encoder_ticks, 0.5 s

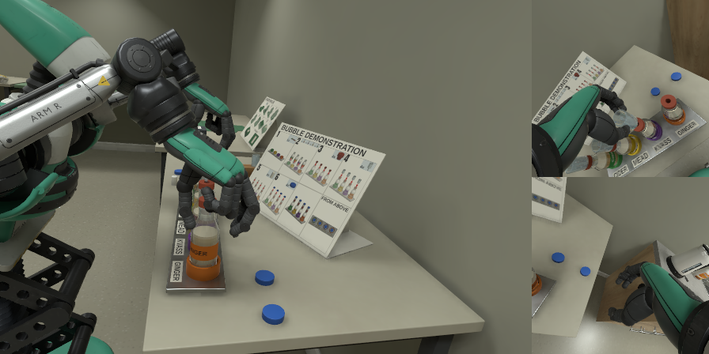R joints 120 96 -68 123 85 -91 37, 442 -399 1019, 0 0 -100, 98 -21 0, 47, tips 15 15 124, 24 78 125, 6 78 125, -10 40 66, -21 39 59. L joints 133 12 -78 99 83 -94 78, 457 -106 1054, -1 -3 -100, -98 18 0, 26, tips 14 -26 124, 24 -66 125, 7 -67 125, -10 -43 56, -22 -42 51. Torso joints 129. Base. Camera 385 -835 1231, 26 92 -30, 96 -24 12
3412,3145,1274,3446,3018,1013,2464,47,15,15,124,24,78,125,6,78,125,-10,40,66,-21,39,59,3563,2182,1160,3172,2990,983,2941,26,14,-26,124,24,-66,125,7,-67,125,-10,-43,56,-22,-42,51,129,0,0,2048

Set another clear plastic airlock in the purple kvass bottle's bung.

3412,3145,1274,3446,3018,1013,2464,48,15,15,124,24,79,125,6,79,125,-10,40,66,-21,39,59,3539,2190,1144,3203,2968,998,2961,11,15,-41,120,22,-57,122,7,-62,123,-10,-43,55,-21,-41,51,129,0,0,2048
